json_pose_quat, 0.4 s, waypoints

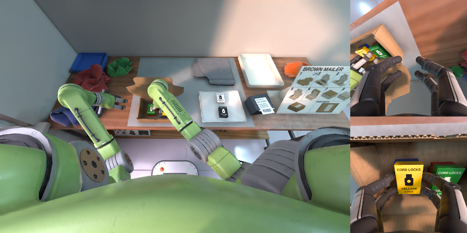R 482 77 43, 17 0 -98, 0 100 0, 56, tips 19 -36 146, 18 36 146, -18 36 146, -18 -35 146. L 465 307 149, 45 -25 -86, 42 90 -4, 29, tips 18 23 147, 18 -23 147, -18 -23 147, -18 22 147. Base. Head 0 64. Camera 94 2 724, 44 0 -90, 0 -100 0
{"right": {"position": [0.482, 0.077, 0.043], "rotation": [0.088, 0.001, 0.996, -0.001], "gripper": 0.056, "thumb": [0.019, -0.036, 0.146], "index": [0.018, 0.036, 0.146], "middle": [-0.018, 0.036, 0.146], "ring": [-0.018, -0.035, 0.146]}, "left": {"position": [0.465, 0.307, 0.149], "rotation": [0.258, 0.204, 0.941, -0.077], "gripper": 0.029, "thumb": [0.018, 0.023, 0.147], "index": [0.018, -0.023, 0.147], "middle": [-0.018, -0.023, 0.147], "ring": [-0.018, 0.022, 0.147]}, "base": [0.000, 0.000, 0.000], "head": [0.001, 1.116]}

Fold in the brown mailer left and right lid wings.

{"right": {"position": [0.481, 0.078, 0.065], "rotation": [0.096, -0.012, 0.995, 0.002], "gripper": 0.053, "thumb": [0.019, -0.034, 0.146], "index": [0.018, 0.033, 0.146], "middle": [-0.018, 0.032, 0.146], "ring": [-0.018, -0.032, 0.146]}, "left": {"rotation": [0.258, 0.205, 0.941, -0.076], "index": [0.018, -0.022, 0.147], "middle": [-0.018, -0.022, 0.147]}}
